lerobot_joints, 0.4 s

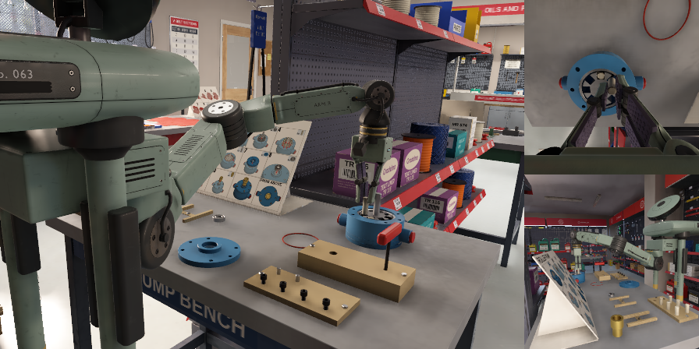R joints -21 114 86 72 -112 -101 -54, 776 -183 116, 0 0 -100, 0 100 0, 11. Torso joints 593. Base. Camera -161 -561 399, 78 58 -24, 61 -79 3
{"j1.pos": -20.8, "j2.pos": 114.3, "j3.pos": 86.0, "j4.pos": 72.4, "j5.pos": -111.9, "j6.pos": -100.7, "j7.pos": -54.4, "grip.pos": 10, "t1.pos": 593.4, "forward.pos": 0.0, "left.pos": 0.0, "turn_left.pos": 0.0}

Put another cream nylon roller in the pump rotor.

{"j1.pos": -21.0, "j2.pos": 113.9, "j3.pos": 86.1, "j4.pos": 72.6, "j5.pos": -111.6, "j6.pos": -100.4, "j7.pos": -54.3, "grip.pos": 0, "t1.pos": 593.4, "forward.pos": 0.0, "left.pos": 0.0, "turn_left.pos": 0.0}
